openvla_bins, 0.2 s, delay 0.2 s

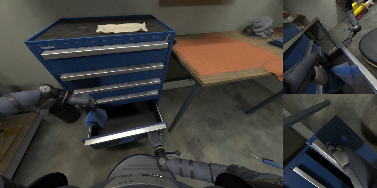R 93 243 685, -21 -90 39, 0 40 92, 0, tips 64 96 80, 24 81 104, 4 85 111, -14 78 105, -32 98 106. L -293 95 558, 15 63 76, -96 26 -3, 8, tips 16 -36 124, 22 -59 126, 4 -59 125, -13 -52 122, -28 -53 109. Base. Head 0 49. Camera 1119, 0 -66 -75

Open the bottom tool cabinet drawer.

129 131 126 128 128 128 0 128 128 128 128 128 128 128 128 128 128 128 128 128 128 128 128 128 128 128 128 128 0 128 128 128 128 128 128 128 128 128 128 128 128 128 128 128 128 128 128 128 128
